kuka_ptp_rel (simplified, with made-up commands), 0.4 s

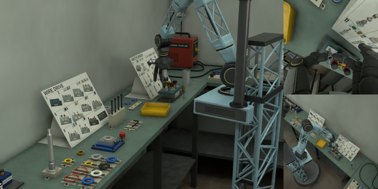R joints -20 22 -35 124 16 36 19, 576 -106 115, 4 -6 -100, 72 -69 7, 10, tips 0 -19 157, 30 94 176, 0 14 159, -30 94 176. Torso joints 479. Base. Camera -812 2098 809, 55 -78 -28, -82 -57 -1

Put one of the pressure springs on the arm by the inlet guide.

PTP_REL {A1 0.18, A2 0.23, A3 0.19, A4 -0.01, A5 0.19, A6 -0.20, A7 -0.14}
GRIP(0.0)
